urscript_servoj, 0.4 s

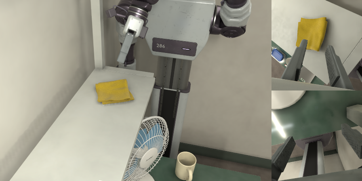R joints -11 3 -15 119 1 -108 14, 319 -147 78, 0 0 -100, 0 -100 0, 104. L joints 138 -6 -93 110 -67 9 -44, 420 -147 543, 48 -22 -85, -87 -27 -42, 39. Torso joints 857. Camera 1099 50 919, -81 -17 -57, -23 97 4
servoj([-0.1858, 0.0550, -0.2570, 2.0743, 0.0193, -1.8808, 0.2441]) # right
rq_move(0) # right
servoj([2.4121, -0.1106, -1.6305, 1.9259, -1.1622, 0.1648, -0.7662]) # left
rq_move(159) # left
set_torso([0.857])

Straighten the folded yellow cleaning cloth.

servoj([-0.1862, 0.0553, -0.2564, 2.0772, 0.0195, -1.8823, 0.2435]) # right
servoj([2.4121, -0.0432, -1.5969, 1.8796, -1.1510, 0.2956, -0.8199]) # left
rq_move(153) # left
